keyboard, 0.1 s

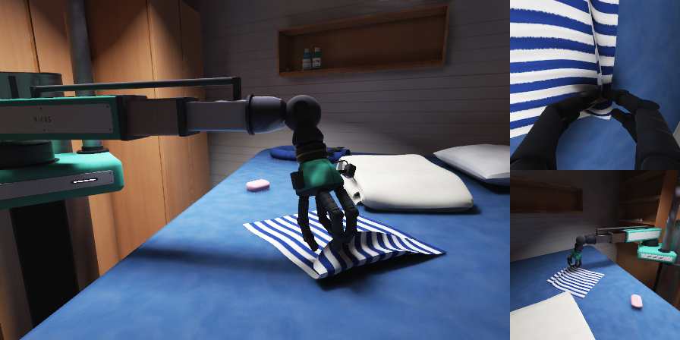R 134 247 520, 17 91 -37, 39 -41 -83, 1, tips 18 0 142, 18 17 143, -18 33 147, -18 -33 147. Camera 298, -1 21 98, 100 2 0

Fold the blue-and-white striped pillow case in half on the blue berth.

> d3 s7 x1
